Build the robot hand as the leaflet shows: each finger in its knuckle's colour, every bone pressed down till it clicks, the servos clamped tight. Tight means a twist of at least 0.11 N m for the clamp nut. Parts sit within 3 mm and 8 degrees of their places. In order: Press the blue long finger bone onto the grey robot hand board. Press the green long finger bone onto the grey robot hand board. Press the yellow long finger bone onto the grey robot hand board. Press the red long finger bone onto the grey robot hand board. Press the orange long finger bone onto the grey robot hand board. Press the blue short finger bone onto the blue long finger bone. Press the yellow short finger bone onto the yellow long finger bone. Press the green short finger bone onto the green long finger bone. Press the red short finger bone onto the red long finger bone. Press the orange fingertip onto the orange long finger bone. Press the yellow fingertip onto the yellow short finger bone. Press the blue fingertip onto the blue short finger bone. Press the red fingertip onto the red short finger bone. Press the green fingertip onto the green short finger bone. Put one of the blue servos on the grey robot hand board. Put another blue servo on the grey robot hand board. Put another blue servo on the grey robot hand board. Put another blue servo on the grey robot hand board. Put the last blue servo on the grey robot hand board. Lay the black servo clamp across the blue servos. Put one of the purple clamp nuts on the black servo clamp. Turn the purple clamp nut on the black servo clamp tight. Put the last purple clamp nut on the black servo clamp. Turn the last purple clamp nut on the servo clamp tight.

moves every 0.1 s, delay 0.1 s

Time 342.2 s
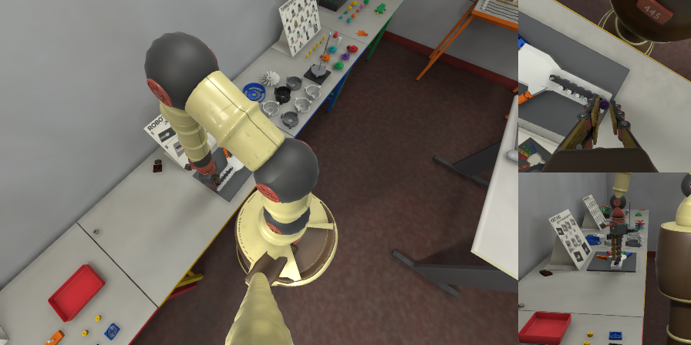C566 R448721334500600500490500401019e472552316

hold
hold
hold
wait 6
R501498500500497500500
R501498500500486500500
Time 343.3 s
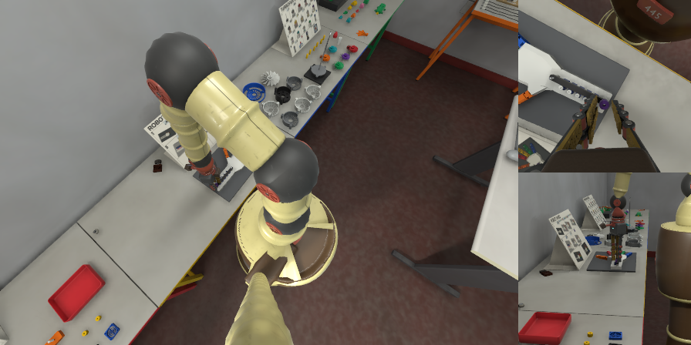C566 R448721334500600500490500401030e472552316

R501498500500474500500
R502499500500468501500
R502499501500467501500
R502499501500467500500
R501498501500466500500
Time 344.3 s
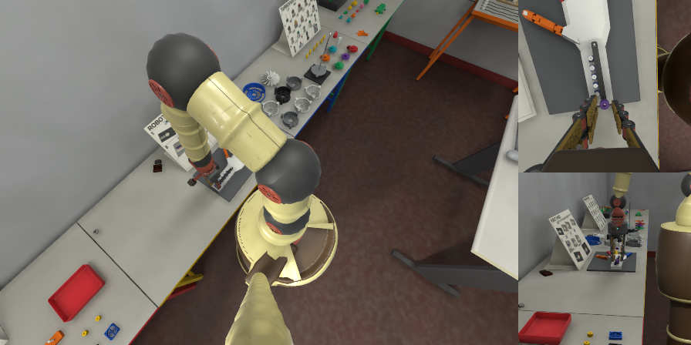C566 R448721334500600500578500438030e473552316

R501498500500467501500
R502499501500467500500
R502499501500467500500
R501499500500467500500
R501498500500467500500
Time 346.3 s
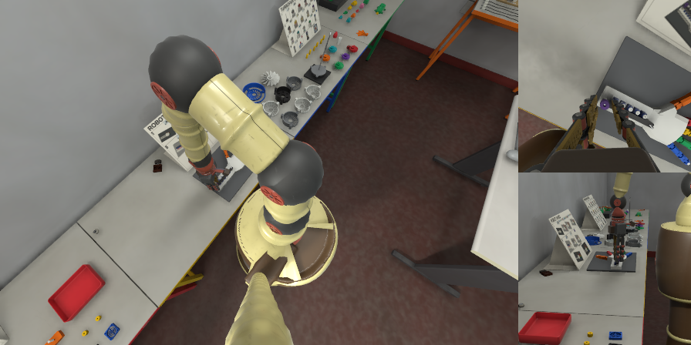C566 R447721334500600500510500600030e473553315

hold
R502498501
hold
hold
R501499500
hold
R501499500500500500471
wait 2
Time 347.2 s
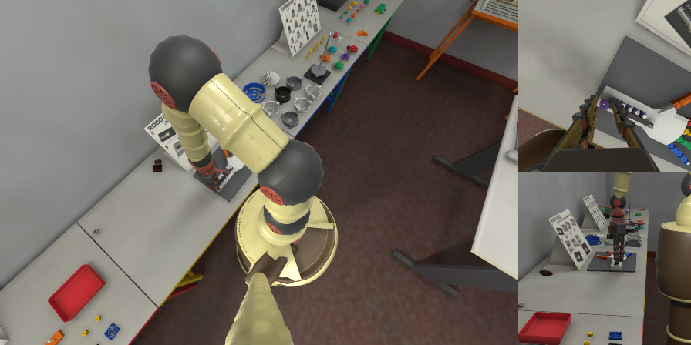C566 R447721334500600500510500600030e473553315

hold
hold
hold
hold
hold
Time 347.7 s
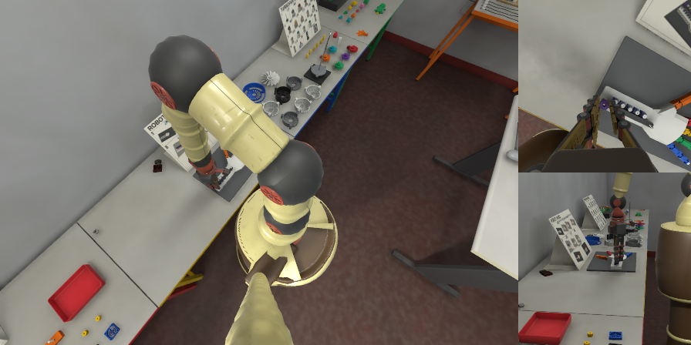C566 R447721334500600500510500599019e473553315

hold
hold
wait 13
R501498500500504500500
R501498500500518500500
R502498500500533500500
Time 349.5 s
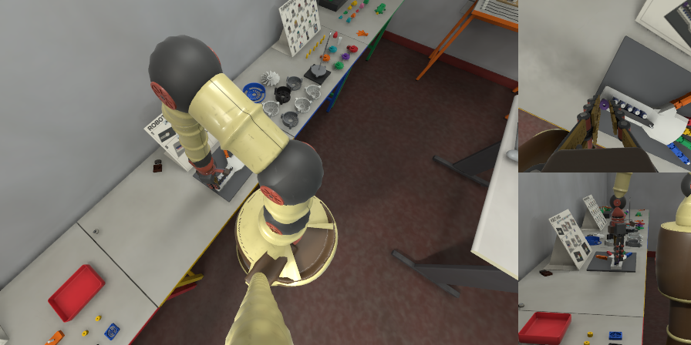C566 R447721334500600500512500599019e473553315

R502498500500541501500
R502498500500543500500
R501498500500543500500
R501499500500543500500
R501499500500543500500
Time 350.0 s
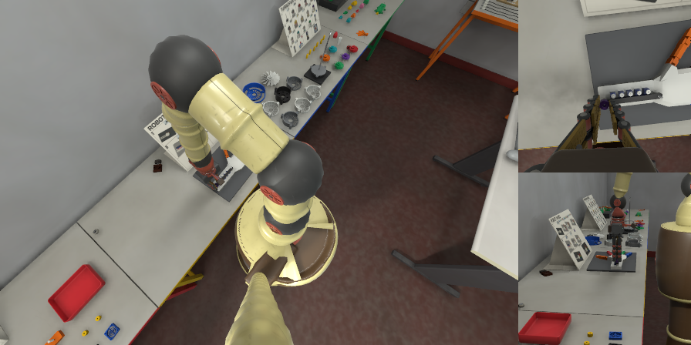C566 R448721335500600500570500571019e473553315

R501499500500543500500
R501499500500543501500
R501499500500543501500
R501499500500543500500
R501499500500543500500
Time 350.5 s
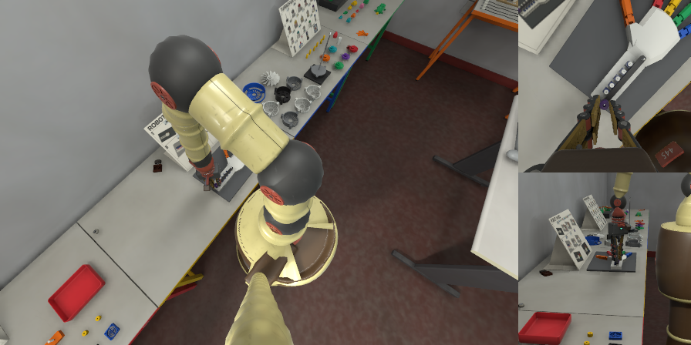C566 R448721335500600500600500504018e473553315

R501499500500543500500
R501498499500543500500
R501498499500542500500
R501498500500542501500
R501498500500543501500
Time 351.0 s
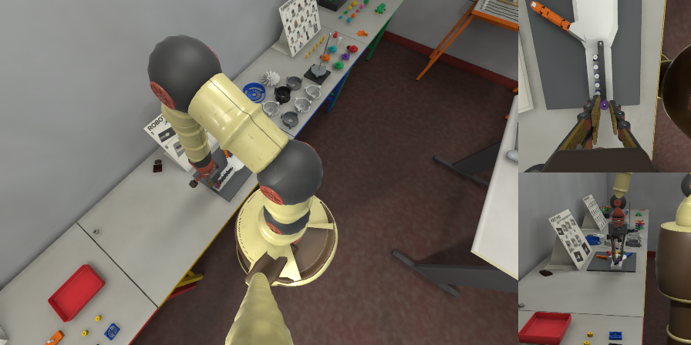C566 R448721334500600500576500435018e473553315

R501498500500543500500
R501498500500543500500
R501498500500543500500
R501498500500539500500
R501498500500524500500
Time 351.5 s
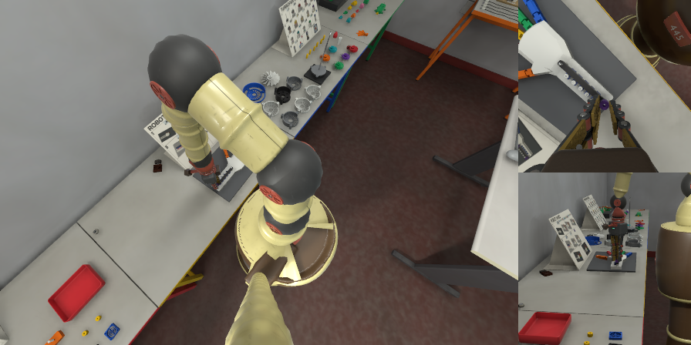C566 R448721334500600500512500401018e473553315

R501498500500510500500
hold
hold
R501499500500500500515
R501499500500500500511
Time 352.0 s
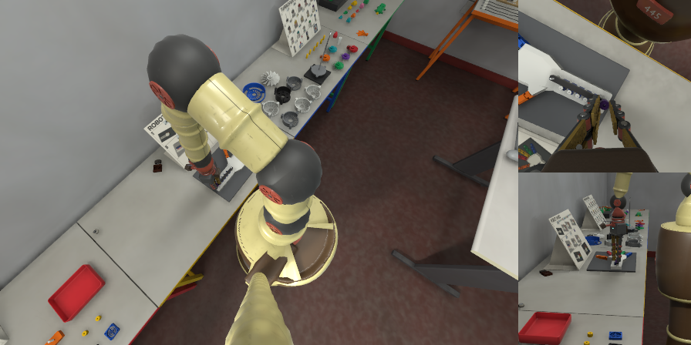C566 R448721334500600500490500401019e473553315

hold
hold
hold
hold
hold
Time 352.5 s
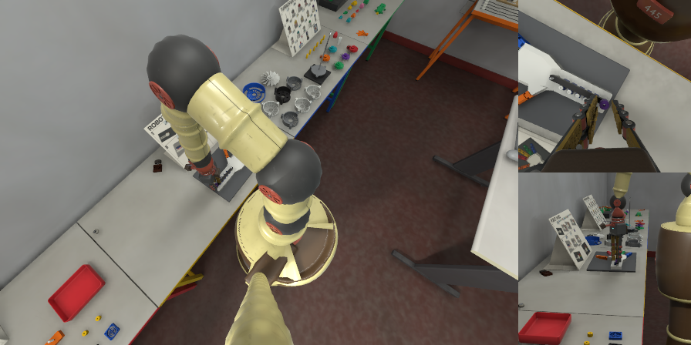C566 R448722334500600500490500401030e473553315

R502498500
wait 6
R501499500500497500500
R501499500500486500500
R501499500500474500500
R501498500500468501500
